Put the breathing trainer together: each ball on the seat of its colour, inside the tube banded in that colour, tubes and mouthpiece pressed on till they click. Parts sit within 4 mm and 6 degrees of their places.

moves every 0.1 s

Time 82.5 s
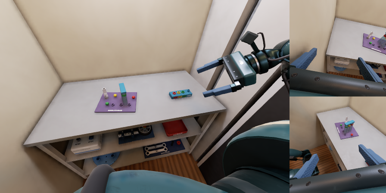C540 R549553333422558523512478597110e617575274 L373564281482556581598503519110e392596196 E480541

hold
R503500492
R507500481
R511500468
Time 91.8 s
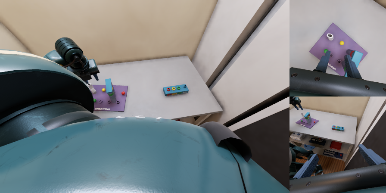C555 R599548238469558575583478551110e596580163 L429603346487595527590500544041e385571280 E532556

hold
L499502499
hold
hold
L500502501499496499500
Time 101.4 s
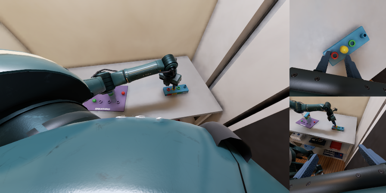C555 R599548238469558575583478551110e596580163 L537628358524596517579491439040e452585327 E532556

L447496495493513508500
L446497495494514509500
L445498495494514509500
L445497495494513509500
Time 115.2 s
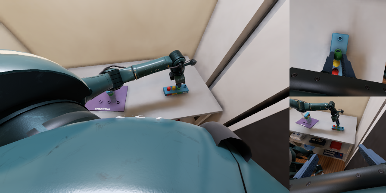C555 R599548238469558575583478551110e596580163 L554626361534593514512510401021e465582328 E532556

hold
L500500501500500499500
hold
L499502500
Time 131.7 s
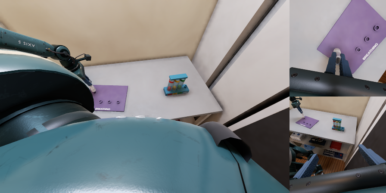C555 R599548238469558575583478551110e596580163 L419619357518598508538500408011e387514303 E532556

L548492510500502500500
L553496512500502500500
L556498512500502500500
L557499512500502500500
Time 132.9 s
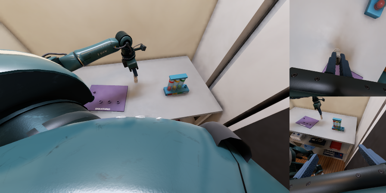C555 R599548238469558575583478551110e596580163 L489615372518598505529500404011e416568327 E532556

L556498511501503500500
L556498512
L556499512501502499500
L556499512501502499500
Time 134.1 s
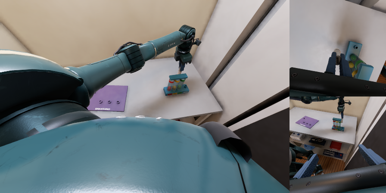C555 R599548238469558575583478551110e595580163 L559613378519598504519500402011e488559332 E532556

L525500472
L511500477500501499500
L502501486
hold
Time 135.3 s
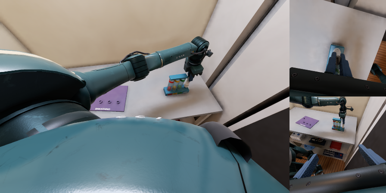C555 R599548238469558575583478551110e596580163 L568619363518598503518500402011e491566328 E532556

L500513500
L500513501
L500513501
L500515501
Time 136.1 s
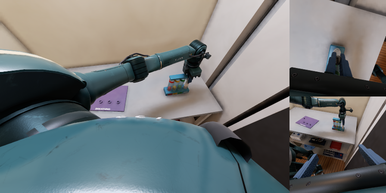C555 R599548238469558575583478551110e595581163 L567621363520598503517500402011e490567327 E532556

L497496500
L498496500500500499500
hold
L500499500
L501500500
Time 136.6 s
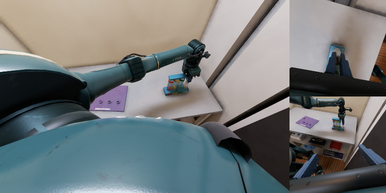C555 R599548238469558575583478551110e596580163 L567620363521598503518500402011e487568328 E532556

L502504500500500502500
L503507501499500503519
L503505501500500503500
L501502500500500501500
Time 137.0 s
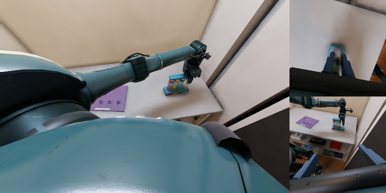C555 R599548238469558575583478551110e595580163 L568622363518598503517500402023e491567327 E532556

hold
hold
hold
hold
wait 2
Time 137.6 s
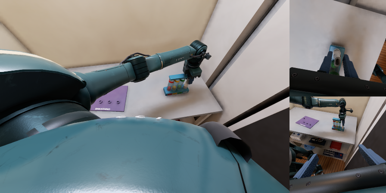C555 R599548238469558575583478551110e596580163 L568622363518598503517500402030e491567327 E532556

L500489500
L500477500
L499466499501500498500
L496461496501500496530
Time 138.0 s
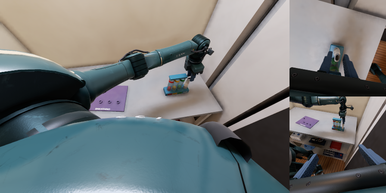C555 R599548238469558575583478551110e595580163 L567614363519598503518500402030e489565329 E532556

L488459488501500494500e472506512
L478462480501500493500e464513511
L472467475501500493500
L472471475500500494500
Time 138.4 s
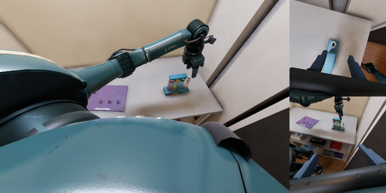C555 R599548238469558575583478551110e596580163 L560597356529596506518501402060e475568334 E532556

L478480480500500495500
L485487486500500497500
L493494493
hold
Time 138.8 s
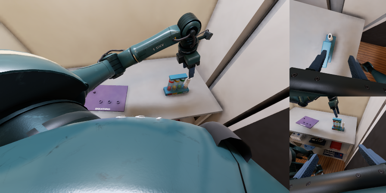C555 R599548238469558575583478551110e596580163 L553590350534594507518501402060e467570335 E532556

L500501500
hold
hold
hold
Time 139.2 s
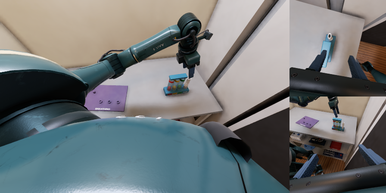C555 R599548238469558575583478551110e596580163 L553590349533594506518500402060e467570335 E532556

L500500500
hold
hold
hold
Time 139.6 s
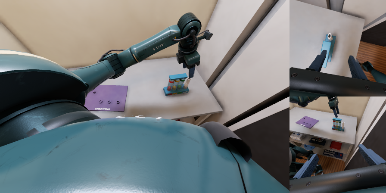C555 R599548238469558575583478551110e596580163 L553590349533594506518500402060e467570335 E532556

done
